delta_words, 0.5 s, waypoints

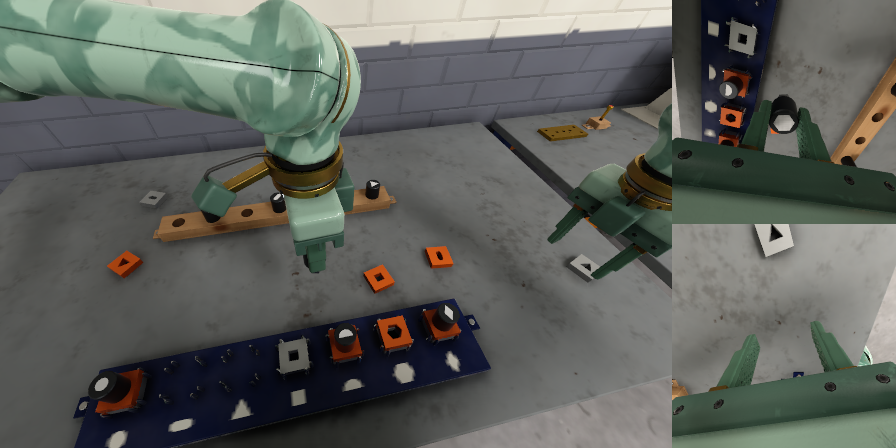R 364 336 238, -1 100 0, 44 1 -90, 60. L -29 288 206, 0 100 0, -25 0 97, 29. Base. Head 0 49. Camera 441, 0 75 66, 100 0 0

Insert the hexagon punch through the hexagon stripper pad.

R right 86 down 47 away 29 ccw 4 L right 100 down 36 near 55 ccw 11 close 8 B500500500 E501500
